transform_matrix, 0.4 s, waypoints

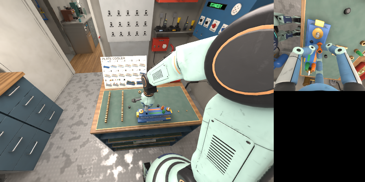R 373 111 132, 0 0 -100, 96 -28 0, 9, tips 0 -12 146, 12 6 146, -11 6 146. Base. Head -5 49. Camera 46 204 680, 66 -5 -75, -8 -100 0
matrix: 0.279 0.960 -0.001 0.373 0.960 -0.279 0.005 0.111 0.005 -0.002 -1.000 0.132; gripper: 0.009; thumb: 0.000 -0.012 0.146; index: 0.012 0.006 0.146; middle: -0.011 0.006 0.146
base: 0.000 0.000 0.000
head: -0.080 0.849

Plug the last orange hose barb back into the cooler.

matrix: 0.280 0.960 -0.001 0.372 0.960 -0.280 0.005 0.111 0.005 -0.002 -1.000 0.128; gripper: 0.000; thumb: 0.000 -0.003 0.141; index: -0.001 0.000 0.138; middle: 0.003 -0.001 0.138
